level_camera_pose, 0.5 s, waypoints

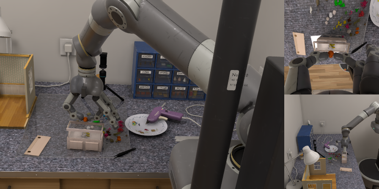R -150 649 1133, 0 100 1, 100 0 -3, 12, tips 0 -21 158, 30 109 169, 0 15 161, -30 108 169. Camera 767, 3 43 90, 100 -8 0
R463662533500600501600500497012t500500500i500500500m500500500r500500500

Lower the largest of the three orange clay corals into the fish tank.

R463671533500600500600500498000t500502499m500497499r500502498
